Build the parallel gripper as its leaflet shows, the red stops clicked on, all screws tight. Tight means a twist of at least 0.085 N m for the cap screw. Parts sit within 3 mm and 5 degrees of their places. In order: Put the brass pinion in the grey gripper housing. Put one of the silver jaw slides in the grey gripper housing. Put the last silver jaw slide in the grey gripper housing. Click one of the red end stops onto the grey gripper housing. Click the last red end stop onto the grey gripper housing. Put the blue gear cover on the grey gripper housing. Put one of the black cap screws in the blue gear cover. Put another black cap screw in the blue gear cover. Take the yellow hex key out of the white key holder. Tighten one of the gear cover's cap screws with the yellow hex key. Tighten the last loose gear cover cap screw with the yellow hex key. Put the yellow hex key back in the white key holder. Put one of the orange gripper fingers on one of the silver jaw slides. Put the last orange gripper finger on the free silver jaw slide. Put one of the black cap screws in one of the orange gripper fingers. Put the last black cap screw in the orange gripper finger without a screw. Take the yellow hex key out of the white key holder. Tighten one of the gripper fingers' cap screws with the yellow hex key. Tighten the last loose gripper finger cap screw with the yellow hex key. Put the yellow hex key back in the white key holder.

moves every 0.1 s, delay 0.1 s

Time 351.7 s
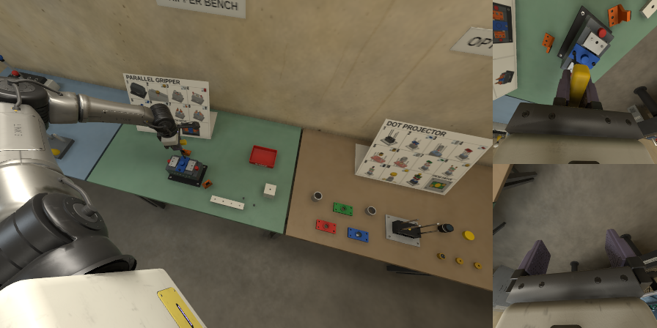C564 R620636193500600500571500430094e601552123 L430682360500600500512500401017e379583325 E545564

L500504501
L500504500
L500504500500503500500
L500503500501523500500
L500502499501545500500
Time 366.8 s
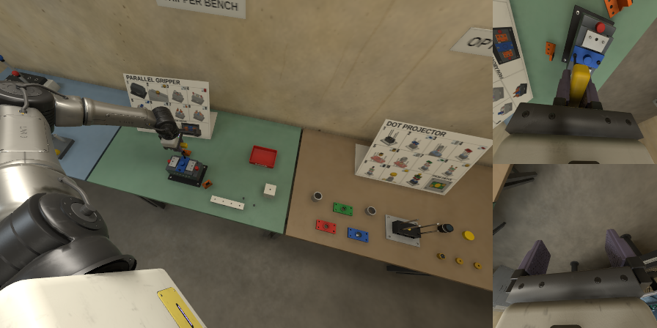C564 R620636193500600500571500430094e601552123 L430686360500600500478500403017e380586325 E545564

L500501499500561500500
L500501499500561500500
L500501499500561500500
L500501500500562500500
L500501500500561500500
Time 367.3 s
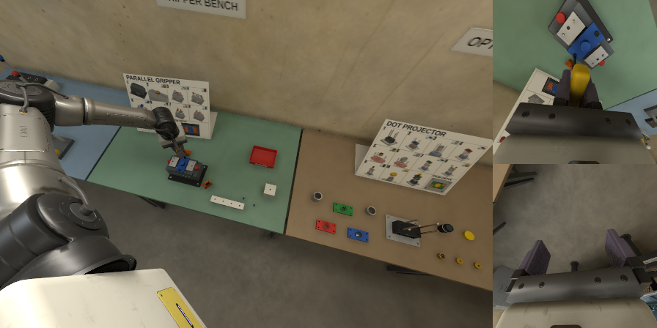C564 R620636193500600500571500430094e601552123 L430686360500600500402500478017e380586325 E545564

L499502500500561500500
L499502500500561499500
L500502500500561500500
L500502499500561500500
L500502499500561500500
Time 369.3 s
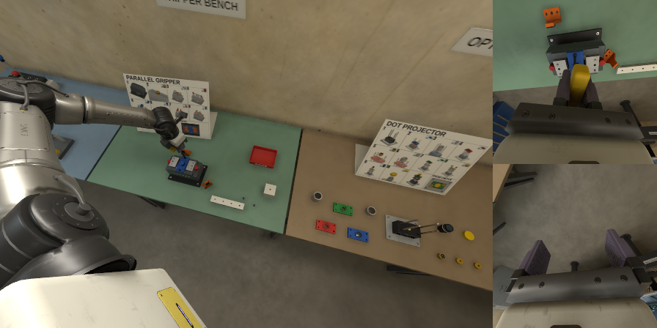C564 R620636193500600500571500430094e601552123 L430686360500600500585500447017e380585326 E545564

L500495500500495500500
L500495500500475500500
L500498500500453500500
L500500499500441500500
L500500499500439500500
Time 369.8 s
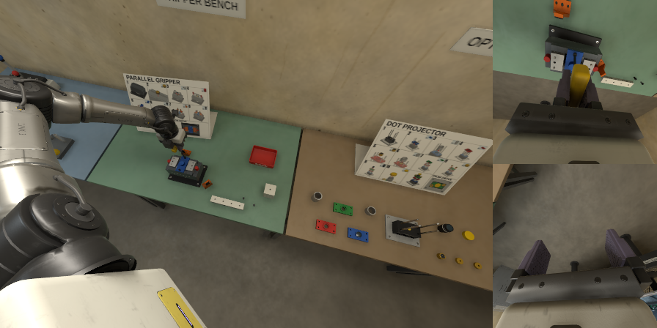C564 R620636193500600500571500430094e601552123 L430685360500600500600500491017e380584326 E545564

L500500500500439500500
L500500500500439500500
L499500500500439500500
L500500500500439500500
L500499500500439500500e501496502
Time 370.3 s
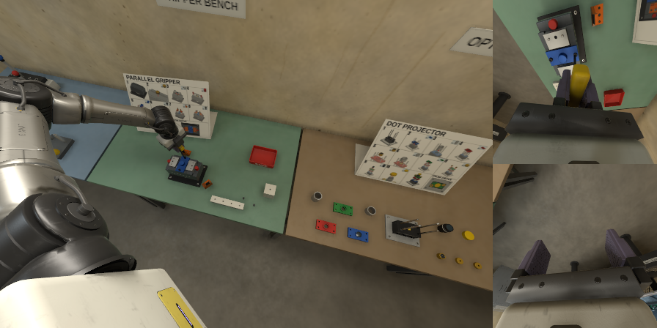C564 R620636193500600500571500430094e601552123 L430685360499600500561500579017e380584326 E545564

L500500499500439500500
L501499500501439500500
L500500499500439500500
L500500500500439500500
L500500500500439500500
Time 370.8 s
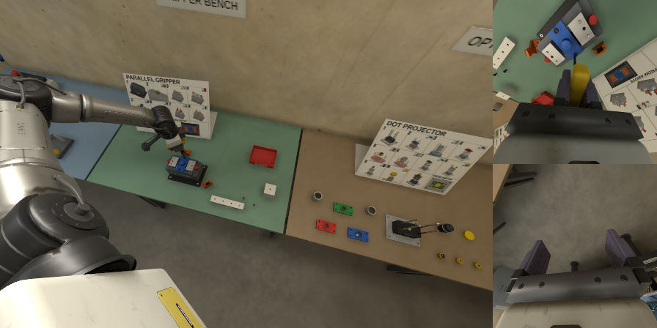C564 R620636193500600500571500430094e601552122 L430684360500600500445500584017e380583326 E545564

L501500500500439500500
L501500500500439500500
L500500500500439500500
L500500500500439500500
L500500500500439500500
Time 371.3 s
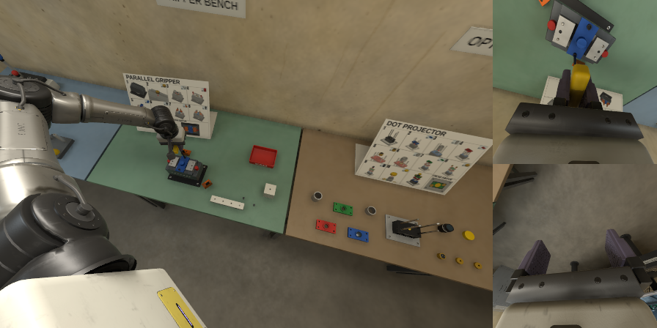C564 R620636193500600500571500430094e601552122 L430684360500600500401500487017e380583326 E545564

L500500500500439500500
L500500501500439500500
L501500501500439500500
L500500500500439500500
L500500500500443500500
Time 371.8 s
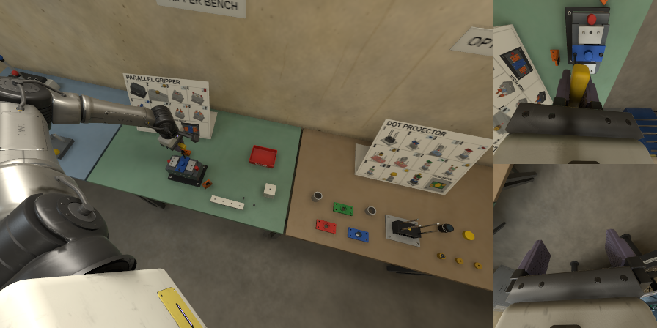C564 R620636193500600500571500430094e601552122 L430685360500600500469500405017e380584326 E545564

L500503501500464500500
L500506500500491500500
L500505499500523500500
L500501500500547500500
L500501499500558500500
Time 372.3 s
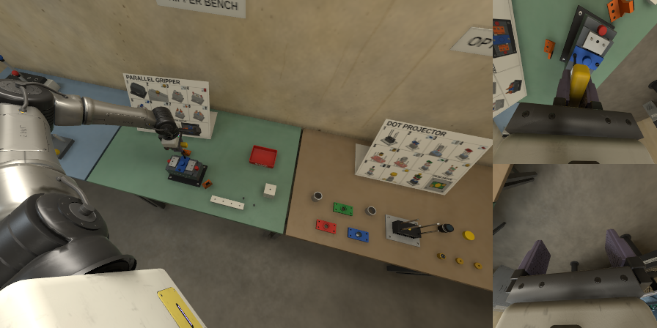C564 R620636193500600500571500430094e601552122 L430686360500600500488500401017e380585325 E545564

L500501499500561500500
L500501499500562500500
L500501499500562500500
L500501499500561500500
L500501500500561500500
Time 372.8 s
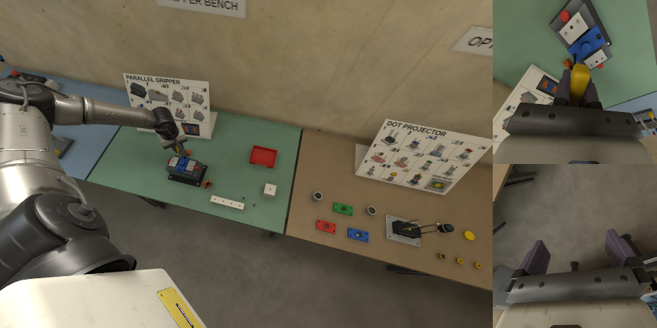C564 R620636193500600500571500430094e601552122 L430686360500600500405500467017e380585326 E545564

L500501500500561500500
L500501500500561500500
L500501500500561500500
L500501500500561500500
L500501500500561499500
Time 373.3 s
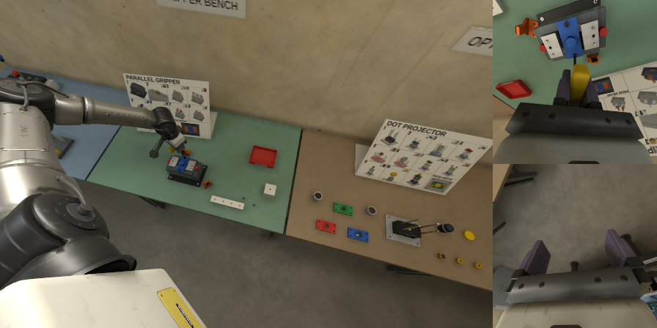C564 R620636193500600500571500430094e601552122 L430686360499600500422500563017e380585326 E545564

L500501500500561499500
L500501500500561500500
L500501500500561500500
L500501500500561500500
L500502500500561500500
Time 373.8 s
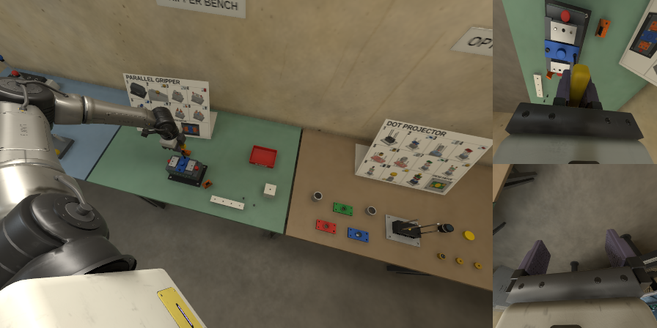C564 R620636193500600500571500430094e601552122 L430686360500600500534500594017e380585326 E545564

L500502500500561500500
L500502500500561500500
L500502500500561500500
L501502500500561500500
L501502500500561500500
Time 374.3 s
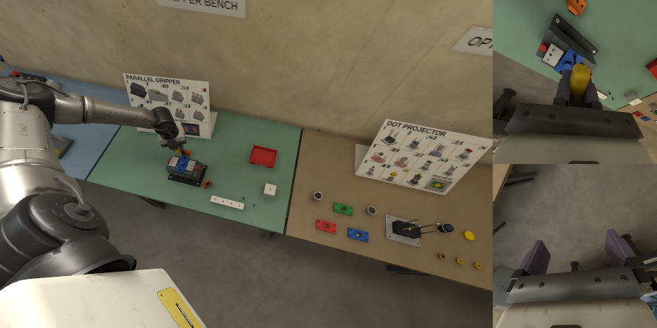C564 R620636193500600500571500430094e601552122 L430686360500600500599500510017e380584326 E545564

L500502500500557500500
L500502500500536500500
L500502499500514500500
hold
hold
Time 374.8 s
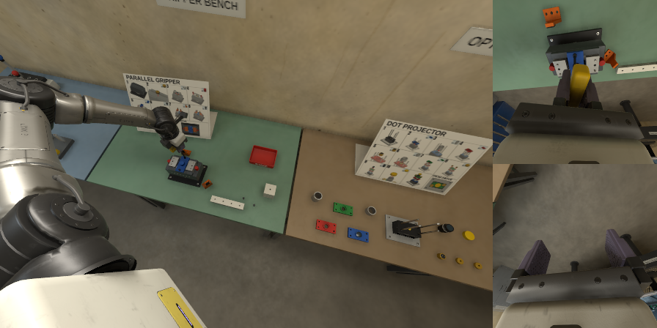C564 R620636193500600500571500430094e601552122 L430686360500600500584500446017e381584326 E545564

L500498500
L500495500500495500500
L500495500500474500500
L500498500500452500500
L500500499500441500500
L500500499500439500500
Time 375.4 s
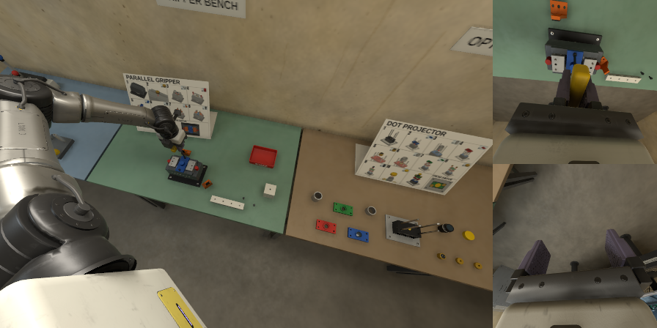C564 R620636193500600500571500430094e601552122 L430685360500600500598500480017e380583326 E545564

L500500500500439500500
L499500500500440500500
L500500500500439500500
L500500500500439500500
L500500500500439500500e502498502
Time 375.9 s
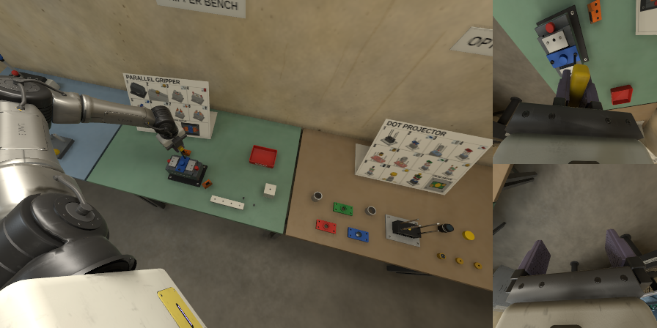C564 R620636193500600500571500430094e601552122 L430685360499600500561500579017e380584326 E545564

L500500499500439500500
L501499500501439500500
L500500499500439500500
L500500500500439500500
L500500500500439500500
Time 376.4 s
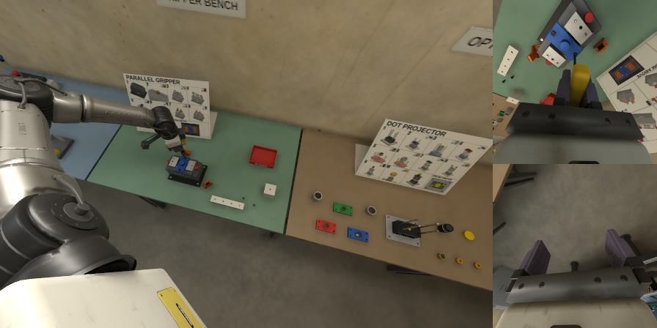C564 R620636193500600500571500430094e601552123 L430685360500600500455500589017e380583326 E545564

L500500500500439500500
L501500500500439500500
L500500500500439500500
L500500500500439500500
L500499500500439500500
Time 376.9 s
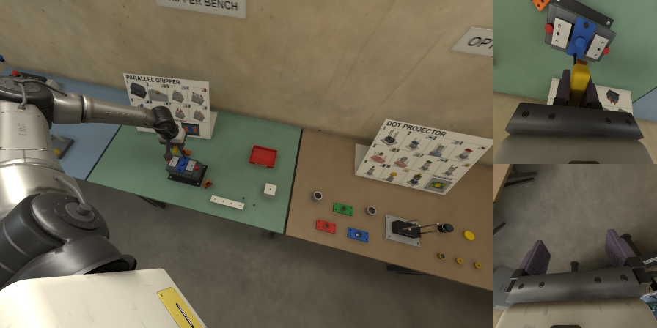C564 R620636193500600500571500430094e601552123 L430685360500600500400500498017e380584326 E545564

L501499500500439500500
L500500500500439500500
L500500501500439500500
L500500501500439500500
L500501500500443500500
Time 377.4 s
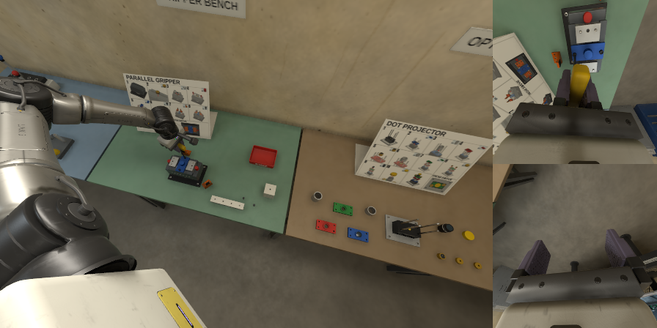C564 R620636193500600500571500430094e601552123 L430685360501600500459500409017e380584326 E545564

L500503500500464500500
L500505501500491500500
L500505500500523500500
L500502499500547500500
L500501499500559500500
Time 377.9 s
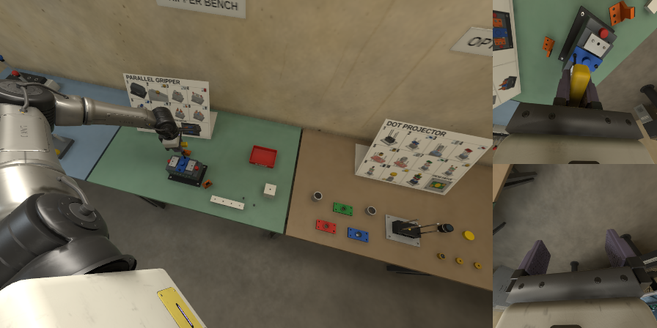C564 R620636193500600500571500430094e601552122 L430686360500600500497500400017e380586325 E545564

L500501499500561500500
L500502499500561500500
L500502499500561500500
L500501499500561500500
L500501499500562500500
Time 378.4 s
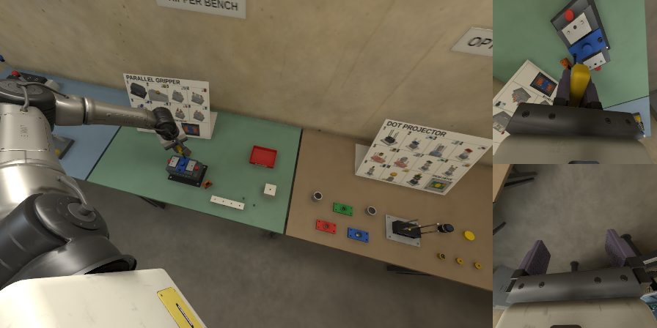C564 R620636193500600500571500430094e601552122 L430686360500600500410500457017e380585326 E545564

L500501500500562500500
L500501500500561500500
L500501500500561500500
L500501499500561500500
L500501499500561500500
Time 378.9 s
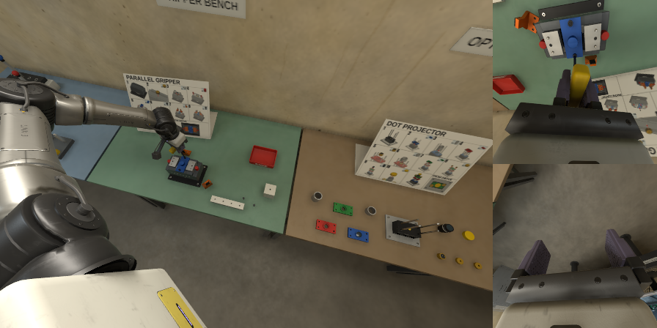C564 R620636193500600500571500430094e601552123 L430686360500600500422500563017e380585326 E545564

L500502500500561500500
L500502500499561500500
L500502500499561500500
L500502500500561500500
L500502499500561500500
